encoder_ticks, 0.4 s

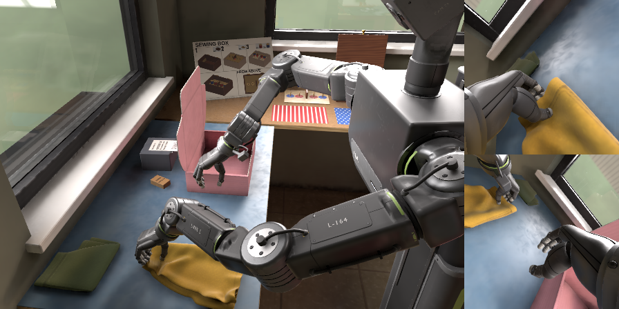R joints 79 66 -101 125 -144 60 -107, 471 -231 117, 0 0 -100, 100 5 0, 35, tips 13 15 104, 18 63 105, 3 64 105, -11 64 102, -23 65 91. L joints 62 3 -85 56 34 -53 56, 619 -50 15, 0 1 -100, -98 22 1, 20, tips 12 -20 104, 17 -54 106, 3 -51 105, -11 -54 102, -24 -55 92. Torso joints 724. Base. Camera 422 642 753, -1 -85 -52, -100 2 -1
2941,2800,893,3471,413,2728,836,35,13,15,104,18,63,105,3,64,105,-11,64,102,-23,65,91,2750,2083,1081,2687,2431,1450,2681,20,12,-20,104,17,-54,106,3,-51,105,-11,-54,102,-24,-55,92,724,0,0,2048

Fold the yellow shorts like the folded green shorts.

2942,2800,894,3470,414,2727,835,35,12,15,104,18,63,105,3,63,105,-11,64,102,-24,65,92,2743,2093,1078,2708,2419,1445,2695,0,12,-27,105,17,-44,105,3,-43,105,-11,-45,102,-23,-47,92,724,0,0,2048
